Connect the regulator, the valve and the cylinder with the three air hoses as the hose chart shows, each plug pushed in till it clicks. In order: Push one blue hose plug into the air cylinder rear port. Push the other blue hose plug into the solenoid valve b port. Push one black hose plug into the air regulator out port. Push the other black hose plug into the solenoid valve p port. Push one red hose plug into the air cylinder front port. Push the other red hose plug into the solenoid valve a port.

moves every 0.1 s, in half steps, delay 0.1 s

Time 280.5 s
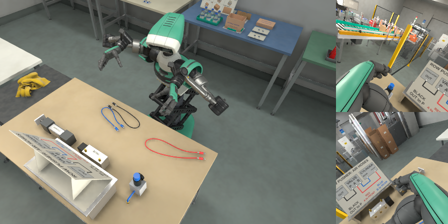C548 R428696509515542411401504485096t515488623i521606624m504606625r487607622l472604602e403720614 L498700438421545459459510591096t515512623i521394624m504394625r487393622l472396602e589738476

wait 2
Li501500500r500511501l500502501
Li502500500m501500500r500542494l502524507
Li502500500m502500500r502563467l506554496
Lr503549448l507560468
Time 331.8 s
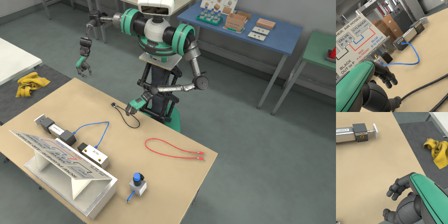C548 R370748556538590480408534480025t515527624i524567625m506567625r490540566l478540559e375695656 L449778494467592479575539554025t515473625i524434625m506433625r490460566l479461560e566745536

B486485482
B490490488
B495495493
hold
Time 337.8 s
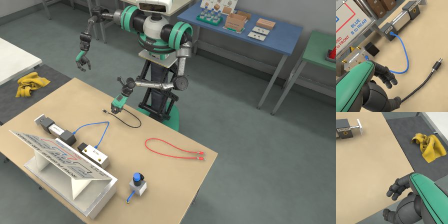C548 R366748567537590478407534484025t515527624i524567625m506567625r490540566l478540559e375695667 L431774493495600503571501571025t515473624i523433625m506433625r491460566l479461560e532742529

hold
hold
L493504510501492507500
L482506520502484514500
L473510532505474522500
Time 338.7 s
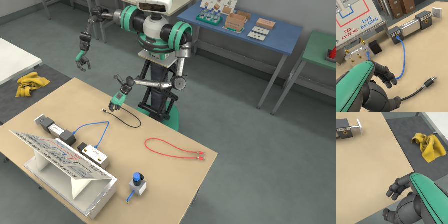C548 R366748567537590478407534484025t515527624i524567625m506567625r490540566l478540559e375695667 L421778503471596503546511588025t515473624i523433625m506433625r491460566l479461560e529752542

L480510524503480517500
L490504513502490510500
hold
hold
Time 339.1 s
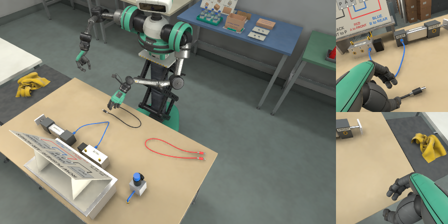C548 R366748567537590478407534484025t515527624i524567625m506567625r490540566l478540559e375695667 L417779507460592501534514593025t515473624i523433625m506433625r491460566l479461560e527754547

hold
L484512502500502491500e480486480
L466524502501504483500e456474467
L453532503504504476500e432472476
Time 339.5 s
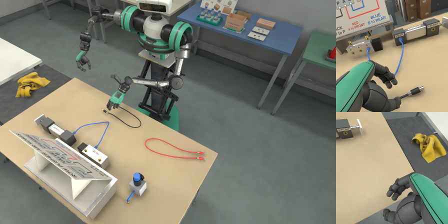C548 R366748567537590478407534484025t515527624i524567625m506567625r490540566l478540559e375695667 L413782507466594502536511593025t515473624i523433625m506433625r491460566l479461560e523751543

L448536503505504474500
L456538504504504477500
L469536506503504484500
L486532502500502491500
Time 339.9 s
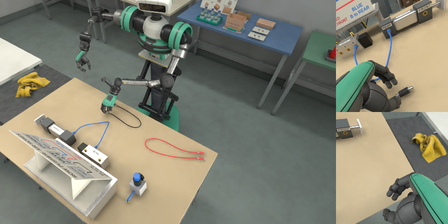C548 R366748567537590478407534484025t515527624i524567625m506567625r490540566l478540559e375695667 L404791508482598507540501592025t515473624i523433625m506433625r491460566l479461560e508746543

L496528500499500497500
L500522500
L500516500
hold
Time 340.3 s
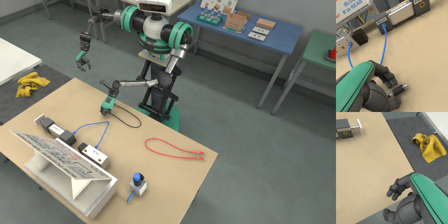C548 R366748567537590478407534484025t515527624i524567625m506567625r490540566l478540559e375695667 L404796508483598506540501592025t515473624i523433625m506434625r491460566l479461560e506746544

hold
Lt500497500i500502500m500501501
Lt500495500i500504500m500503501
Lt500495500i500505500m500503501
Lt500495500i500505500m500504501
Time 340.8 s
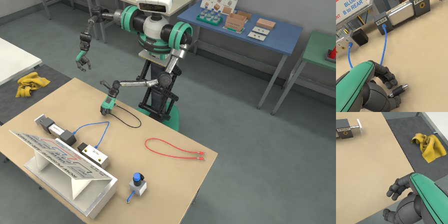C548 R366748567537590478407534484025t515527624i524567625m506567625r490540566l478540559e375695667 L404795508483598506540501592019t515470625i523436625m506436625r491460566l479461560e506746544

Lt500495500i500505500m500504500
Lt500495500i500505500m500504500
Lt500500499i500500499m500504500
Lt500501499i500500499m500504500
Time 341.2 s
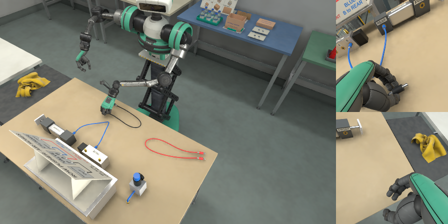C548 R366748567537590478407534484025t515527624i524567625m506567625r490540566l478540559e375695667 L403796508483598506540501592011t515466625i524440626m506441625r491460566l479461560e506746544

Lm500504501
Lt501493499i499503500m500500499l500500499
Lt502483495i499507498m500502498r499500498l500499498
Lt502476492i498510497m500506497r500500497l501500497
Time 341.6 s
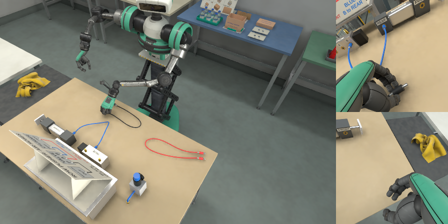C548 R366748567537590478407534484025t515527624i524567625m506567625r490540566l478540559e375695667 L403796508483598506540501592010t515466624i524440625m506442624r491460566l479461559e506746544

L502502501i498512496m499509497r500500497l501500497
L502490501t502478492i498511496r500500497l501500497
L502474501i498512496m499509496r500500497
L503450499502498501500t502481493i498511496m500508496r500500497l500500498
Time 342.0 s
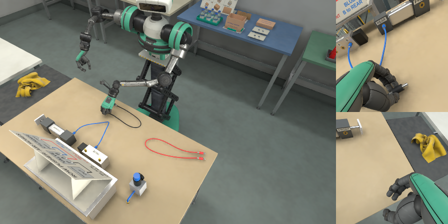C548 R366748567537590478407534484025t515527624i524567625m506567625r490540566l478540559e375695667 L404794508484598506540501592008t515464624i524440625m506442625r490460562l479461556e507746544

L511432496501496503500t502484495i499509497m500506497r500500497l500500498
L529418493504490506500t502483494i499510497m500507497l500499498e523498482
L547414488507482508500t502481493i498511496m500508496r500499498l500499498e537500477
L555410485510478511500t503478492i498512496m500510496e542494466
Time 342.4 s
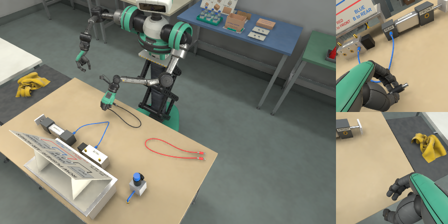C548 R366748567537590478407534484025t515527624i524567625m506567625r490540566l478540559e375695667 L408779507479598507534500594008t515464624i524441626m506442625r490460559l479460553e512746540

L560410483510476511500t503477491i498513496r500499498l500499499e545486454
L559410485510476511500l500499499e540480454
L554418487511478509500t503477491m499511495r499499499e530486472
L544432489507484508500
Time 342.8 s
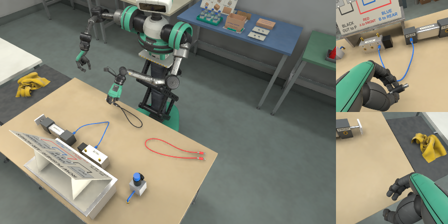C548 R366748567537590478407534484025t515527624i524567625m506567625r490540566l478540559e375695667 L420759504469595509517496598008t515464624i525441626m507442625r491459557l478459551e521743532

L532454492506488505500
L517476497t503476491i497513495r500498499l500499499
Lt503480493i497511496m498510496
Lt502483494i498510496m499508496
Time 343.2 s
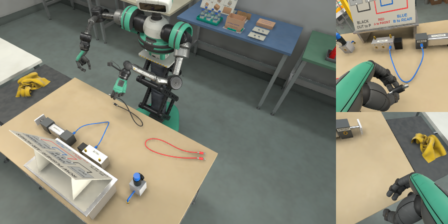C548 R366748567537590478407534484025t515527624i524567625m506567625r490540566l478540559e375695667 L426751503465593510510493599008t515464624i524441626m507442625r490457556l478458551e522743532

hold
Lt502482494
hold
hold
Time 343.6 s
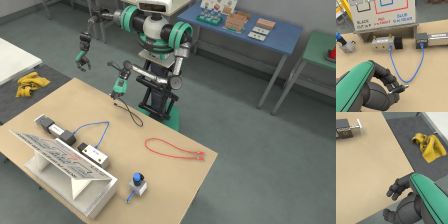C548 R366748567537590478407534484025t515527624i524567625m506567625r490540566l478540559e375695667 L426751503465593510510493599008t514464625i525442626m507442625r490457556l478458550e522743532

hold
B504501498
B510503495
B516506492
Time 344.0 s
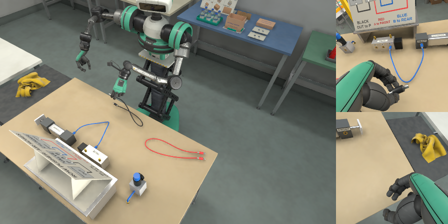C548 R366748567537590478407534485025t515527624i524567625m506567625r490540566l478540559e375695666 L425750503465593510511493599008t514465625i525442625m507442625r490457556l478458550e521743529

B522508490
B528509487
L500500496 B533510485
B537511483
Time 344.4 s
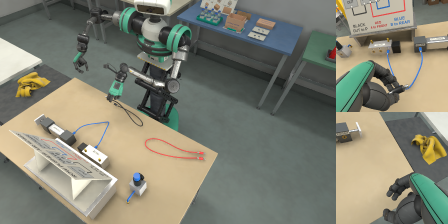C548 R362748560536590477407534488025t515527624i524567625m506567625r490540566l478540559e374695659 L419751494465593512514493599008t514465625i525442625m507442625r490457556l478458550e514743516

B539512482
B539513482
B539513482
B538512483
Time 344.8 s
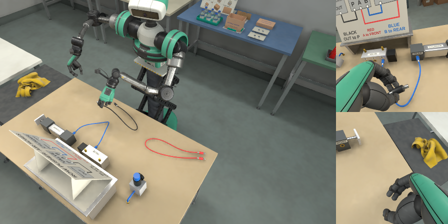C548 R354748550535590475406534493025t515527624i524567625m506567625r490540566l478540559e372695648 L407751481466593514519493598008t514465625i525442625m507442625r490457556l478458550e504743498

B535511484
L499500502 B530510486
B525508488
B520506491
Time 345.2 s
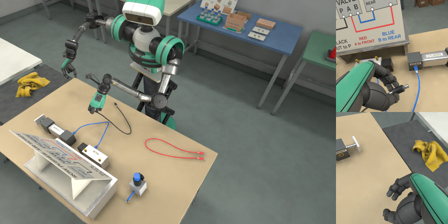C548 R347748541534590474406534497025t515527624i524567625m506567625r490540566l478540559e370695639 L397751470467593515524493597008t514465625i525442625m507442625r490457556l478458550e495743484

B513504494
B506502497
hold
hold
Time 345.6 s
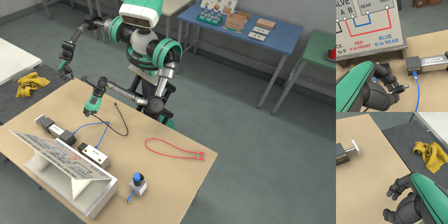C548 R344748539533590473406534499025t515527624i524567625m506567625r490540566l478540559e369695637 L393751466467593516526493596008t514465625i525442625m507442625r490457556l478458550e493743480

hold
hold
hold
hold
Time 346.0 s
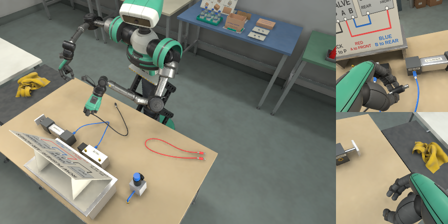C548 R345748539533590473406534499025t515527624i524567625m506567625r490540566l478540559e369695637 L394751467467593516525493596008t514465625i525442625m507442625r490457556l478458550e493743480

hold
hold
hold
hold
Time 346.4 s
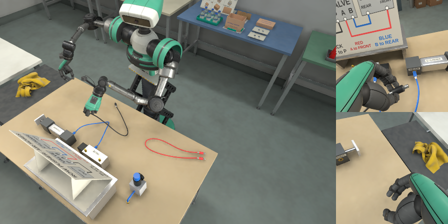C548 R345748539533590473406534499025t515527624i524567625m506567625r490540566l478540559e369695637 L394751467467593516525493596008t514465625i525442625m507442625r490457556l478458550e493743480

hold
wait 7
L519486491504494502500
L541472481505488502500
L564458470508484506500
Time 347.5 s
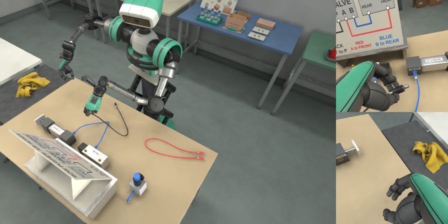C548 R344748539533590473406534499025t515527624i524567625m506567625r490540566l478540559e369695637 L396749466466592516522491597008t514465625i525442625m507442625r490457556l478458550e495743480

L581448462510478507500t503479492i497510496m499509496
L590442457513476506500t503477491i497511496m499510495
L592442456513474506500t504475490i497512496m498511495
L593446454511472505500e540494485
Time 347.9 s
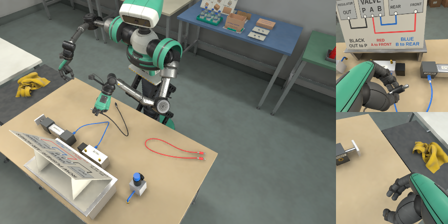C548 R345748539533590473406534499025t515527624i524567625m506567625r490540566l478540559e369695637 L414737458458589517507484599008t514464625i524442625m507442625r490457556l478458550e505744478

L595454450509470504500e541492486
L598460448508468501500i498513495m500511495e558480473
L601470447506466501500e585458457
L601482442505462498500e600448457
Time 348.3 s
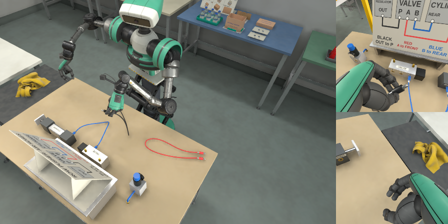C548 R344748539533590473406534499025t515527624i524567625m506567625r490540566l478540559e369695637 L435728447451586512485478596007t514464625i524442626m506443625r490457556l478458550e519739472

L600492440503460497500e596450473
L597496441502460495500e588454485
L597500441504462491500e586446490
L596502438507464490500e592426491
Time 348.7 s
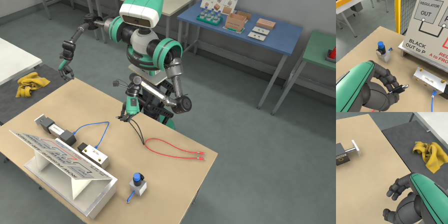C548 R345748539533590473406534499025t515527624i524567625m506567625r490540566l478540559e369695637 L457726434451587500457476587007t514464625i524442626m507442625r490457556l478458550e539728469

L595504435509464491500e593408493
L595506435509464489500t503478491i497512496m499510495e584396498
L592512436510464487500t503480493i498510497m499509496e571388503
L584530439509466484500t503478491i498512495m499510495e550398505
